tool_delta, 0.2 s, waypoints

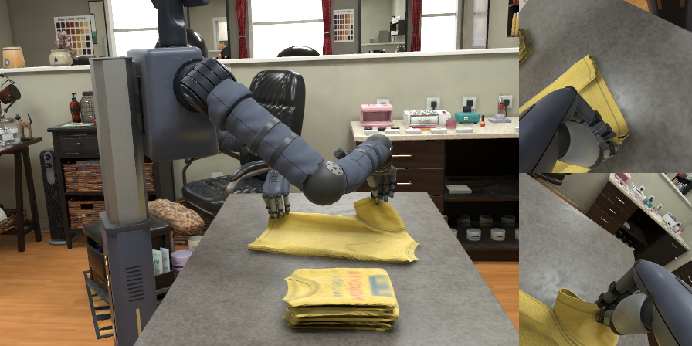R 314 443 1528, 5 98 18, 27 -19 94, 0, tips 12 40 125, 21 52 126, 3 52 126, -13 46 122, -28 49 109. L 20 493 1574, 6 97 22, 27 -23 94, 0, tips 14 -33 125, 18 -47 124, 4 -47 125, -12 -47 122, -28 -49 109. Base. Camera 543, -1 23 97, 100 4 0

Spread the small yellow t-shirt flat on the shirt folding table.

R501473487495499500500t506526489i499485494m501491495r500500500l500500500 L500490495492500501500t504472489i501512494m501506497r500500500l500500500 B500500500
